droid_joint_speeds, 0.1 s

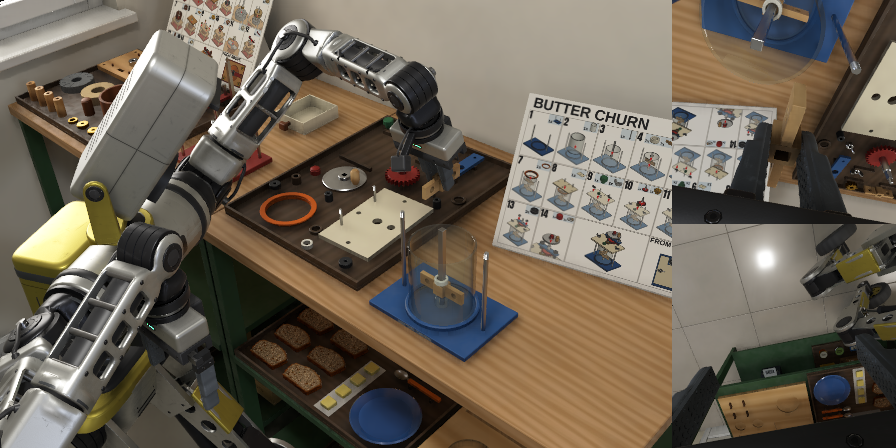R joints 117 57 -69 130 -49 111 -162, 249 -199 207, 0 0 -100, -91 41 0, 110. L joints -34 144 50 86 112 -97 101, 470 294 246, 13 32 -94, -92 39 1, 21. Torso joints 312. Base. Camera 756 -806 970, -33 75 -58, 93 35 -7

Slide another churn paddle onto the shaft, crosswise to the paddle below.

[0.01, -0.03, 0.00, -0.03, 0.01, 0.01, 0.01, 0.00, -0.15, 0.12, 0.23, -0.02, -0.02, -0.02, 0.14, 1.00, -0.008, 0.000, 0.000, 0.00]
